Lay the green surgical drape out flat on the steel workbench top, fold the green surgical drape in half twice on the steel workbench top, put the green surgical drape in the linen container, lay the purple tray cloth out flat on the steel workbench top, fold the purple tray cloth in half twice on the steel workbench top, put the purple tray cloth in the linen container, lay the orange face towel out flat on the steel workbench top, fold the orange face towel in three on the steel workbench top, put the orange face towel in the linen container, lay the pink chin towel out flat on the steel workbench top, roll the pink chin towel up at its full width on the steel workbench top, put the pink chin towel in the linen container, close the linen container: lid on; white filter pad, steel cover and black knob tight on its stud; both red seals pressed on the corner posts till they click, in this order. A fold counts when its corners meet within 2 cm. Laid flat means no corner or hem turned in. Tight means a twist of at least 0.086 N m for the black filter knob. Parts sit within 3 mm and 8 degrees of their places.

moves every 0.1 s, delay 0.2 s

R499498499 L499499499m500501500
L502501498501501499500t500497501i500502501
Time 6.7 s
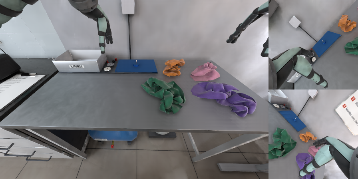C543 R576517313500600500503500600081t513490603i518589604m503589605e623511246 L478523333500600500498500400081t513510603i518411604m503410605e415512284 E502527

L507504498503503499500t500492502i500505501m500503500
L514509498505506498500t500499500i500501500m500501500
L520515498508509496500t500489502i500507502m500506500
L524518498510510496500t500499500i500503500m500503500
L525519498510510496500t500495501i500504501m500501500
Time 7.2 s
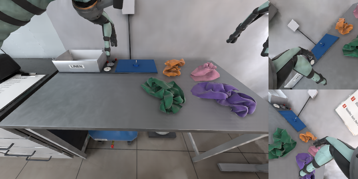C543 R576517313500600500503500600081t513490603i518589604m503589605e623511247 L483527333503600505492506401080t513506604i518414605m503412605e416515286 E502527

L525519497509511495500t500490501i500507501m500502501
L525519497509511495500t500498499i500502499m500505500
L524519498510511496500m500505500
L524519498510511496500t500502499i500500499m500504500
L525519498510510495500t500498500i500503500m500505500
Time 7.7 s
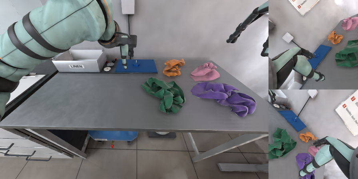C543 R576517313500600500503500600081t513490603i518589604m503589605e623511246 L497538333513597522473525407064t513497605i518422606m504418606e417528291 E502527

L526520498510510495500t500495500i500505500
L525520498510511495500t500496500m500505500
L524520498510511495500t500497500i500504500m500505500
L524520498510511496500t500496500i500505500m500505500
L524521498510511496500i500505500m500505500
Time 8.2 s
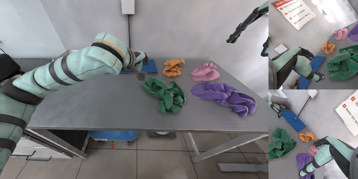C543 R576517313500600500503500600081t513490603i518589604m503589605e623511246 L512549333527589536458544421057t513495605i518426605m504425605e420544295 E502527

L524521498510510495500t500497500i500505500m500505500
L524520499509510495500t500497500i500505500m500505500
L520516499508509496500t500497500i500505500m500505500
L515511498506507497500t500496500i500504500m500505500
L508506498504504498500t500496500
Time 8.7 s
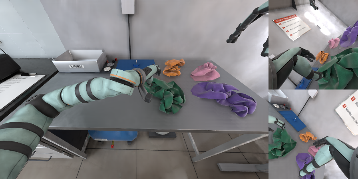C543 R576517313500600500503500600081t513490603i518589604m503589605e623511246 L527562334542579545448562441044t513490605i518434605m504433606e426563294 E502527

Lt500496500
Lt500495499i500504499m500502499
Lt500489498i500508499m500504499
Lt500498500i500501500m500501500
Lt500502500i500497500m500499500
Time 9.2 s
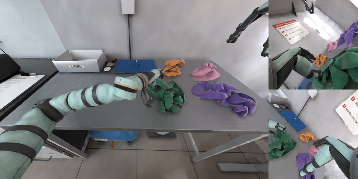C543 R576517313500600500503500600081t513490603i518589604m503589605e623511246 L530564334545577546447564445034t513485604i518438605m504437605e427566294 E502527

Li500495501
L498497498m500498500
L498496498
hold
hold
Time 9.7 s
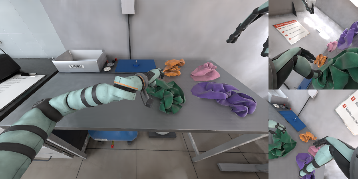C543 R576517313500600500503500600081t513490603i518589604m503589605e623511246 L529563333545577546447564445036t513485604i518436606m504437605e427565294 E502527

hold
R499499499 L499499499
L499500499
R499499499e500497499 Le500500497
Re501494498 Le500497495
Re501492497 Le499495493
R499500498e501491497 Le499495492
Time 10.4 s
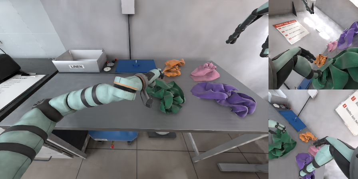C543 R576518314500600500503500600081t513490603i518589604m503589605e623511246 L529564334545577546447564445036t513485604i518436606m504436605e427566294 E502527

R499500499e502490496 Le499494492
Re501488495 L499501500e500493491
Re501486495 Le500491490
Re502485495 Le500490488
Re502484494 Le501490487
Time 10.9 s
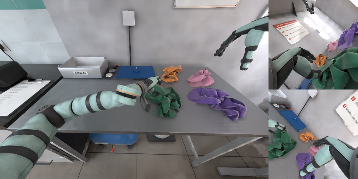C540 R576528319500600500503500600081t513490603i518589604m503589605e624514248 L529574340545577546447564445036t513485604i518436606m504436605e426571294 E502527

Re501483494 Le501489488
Re501484495 Le501489488
Re501484496 Le502489488
Re501483496 Le502488488
Re500483496 Le503488488
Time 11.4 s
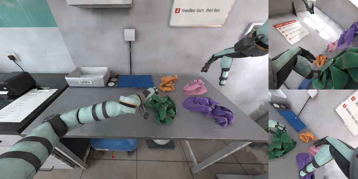C537 R576540326500600500503500600081t513490603i518589604m503589605e625519252 L530586347545576546447564445036t513485604i518436606m504436605e427579296 E502527

Re500483497 L499499498e503489488
Re500484498 Le504489489
Re500484498 Le504489489
Re500484499 L499498499e505489489
Re500484499 Le505488489
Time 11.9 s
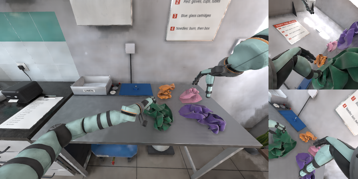C534 R576554334500600499503501600081t513490603i518589604m503589605e626523256 L530600354545577546447564445036t513485604i518436606m504436605e428586296 E502527

R499498498e500484499 Le506488489
Re500484500 Le506489489
Re499485501 Le506489489
R499498499e499486501 Le506489490
Re499488501 L499498499e506491492
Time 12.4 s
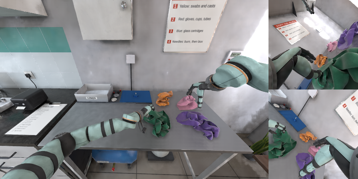C531 R576569340500600499503501600081t513490603i518589604m503589605e626527261 L530615360545577546447564445036t513485604i518436606m504436605e431593295 E502527

Re499491502 Le505493493
Re499493502 Le504494495
R498497499e499494501 Le503495496
Re500496501
R499497499 L498497499
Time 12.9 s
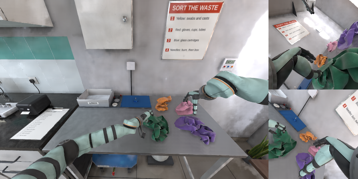C529 R577577343500600499503501600081t513490603i518589604m503589605e626530264 L530623363545577546447564445036t513485604i518436606m504436605e434598295 E502527

hold
hold
hold
L501500501
L504503502
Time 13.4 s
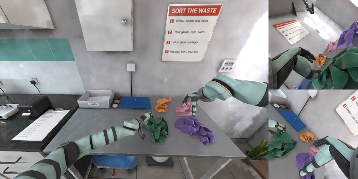C529 R577579344500600499503501600081t513490603i518589604m503589605e626531265 L530625364545577546447564445036t513485604i518436606m504436605e434599295 E502527

L507507504
L508511507
L509512508
L508511508
L506508506
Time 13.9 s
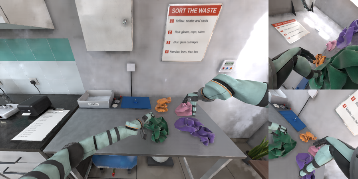C529 R577578344500600500503500600081t513490603i518589604m503589605e626531265 L533629366545577546447564445036t513485604i518436606m504436605e439601294 E502527

L504505503500500500500
hold
hold
hold
hold
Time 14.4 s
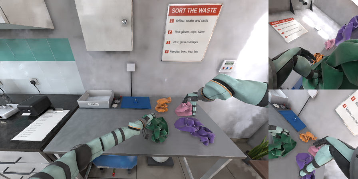C529 R576578344500600500503500600081t513490603i518589604m503589605e626531265 L536634369545577546447564445036t513485604i518436606m504436605e446602293 E502527

Lt500496500i500505499m500504500
Lt500493500i500506499m500502500
L499498499t500498500i500503500
Lt500497500i500502500m500501500
Lt501488497i500508498m500505499
Lt500499500i500502500m500501500
Lt500493498i500505499m500503499
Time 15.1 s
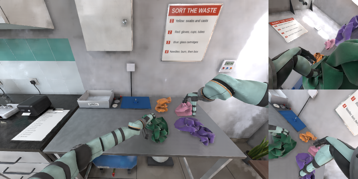C529 R576578344500600500503500600081t513490603i518589604m503589605e626531265 L536634370545577546447564445029t513481604i518441605m504439605e446602293 E502527

Lt499504502i500498502m500501501
Lt499500502i500501501m500504501
Lt500503502i500498501m500501501
Lt501489497i500508498m500504499
Lt500499500i500501500m500502500
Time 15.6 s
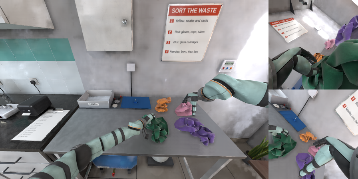C529 R576578344500600500503500600081t513490603i518589604m503589605e626531265 L536634369545577546447564445020t513477605i518445606m504443605e446602293 E502527

Lt500496500i500504500m500505500
Lm500504500
Lt500497500i500505500m500505500
Lt500495500i500505500m500505500
Li500505500m500505500
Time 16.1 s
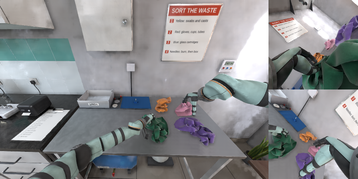C529 R576578344500600500503500600081t513490603i518589604m503589605e626531265 L536634370545577546447564445011t513472605i518449605m504448605e446602293 E502527

Lt500496500i500506500m500505500
Lt500495500i500506500m500505500
Li500506499m500505500
Lt500494500i500507498m500506500
Lt500494499m500506499
